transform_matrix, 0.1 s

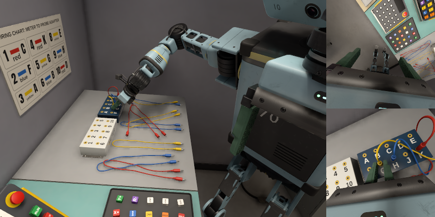R 328 -647 62, 39 -50 -77, -79 -62 1, 17. L 487 115 416, 0 -1 -100, 0 -100 1, 110. Base. Camera 696 134 587, -56 -63 -53, -77 63 7
right matrix: 0.479 -0.787 0.389 0.328 -0.605 -0.617 -0.503 -0.647 0.636 0.006 -0.772 0.062; gripper: 0.017
left matrix: 1.000 0.001 0.002 0.487 0.001 -1.000 -0.005 0.115 0.002 0.005 -1.000 0.416; gripper: 0.110
base: 0.000 0.000 0.000

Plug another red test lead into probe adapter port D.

right matrix: 0.481 -0.787 0.386 0.328 -0.609 -0.617 -0.499 -0.647 0.630 0.005 -0.776 0.063; gripper: 0.026
left matrix: 1.000 0.001 0.003 0.486 0.001 -1.000 -0.006 0.115 0.003 0.006 -1.000 0.417
